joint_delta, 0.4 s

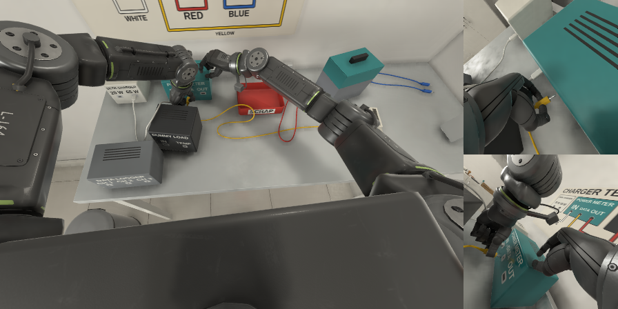R joints 55 21 -59 67 109 -29 -59, 647 20 115, 30 53 -79, 39 69 61, 2, tips 13 31 103, 13 53 105, 6 37 62, -8 34 56, -18 33 50. L joints 93 12 -126 69 90 -65 149, 599 96 30, 13 -38 -92, -7 -92 38, 2, tips 14 -27 90, 16 -47 92, 5 -37 54, -9 -36 47, -19 -35 43. Torso joints 732. Base. Head -7 64. Camera 112 -9 560, 43 -5 -90, -12 -99 0

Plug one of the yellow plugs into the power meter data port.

R493488506481505495479530t499470503i500500500m500500500r500500500l500500500 L496494504481507494493498t501495498i501505497m500500500r500500499l500500500 T499 B500500500
